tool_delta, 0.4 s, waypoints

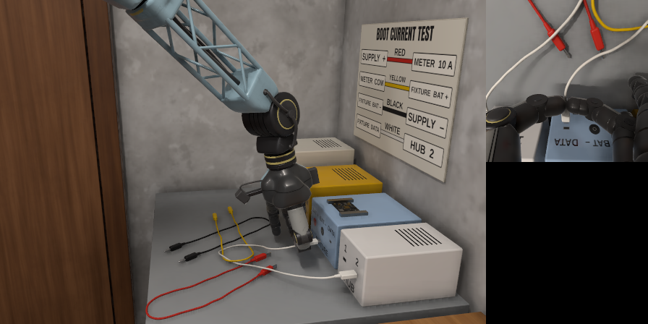R 116 409 790, 23 97 3, -14 1 99, 0, tips 0 -14 158, 30 95 176, 0 9 160, -30 95 176. Camera 1261, 0 28 96, 100 0 0

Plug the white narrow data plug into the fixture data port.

R499501501501501500500t500504498i500499500m500494497r500499501
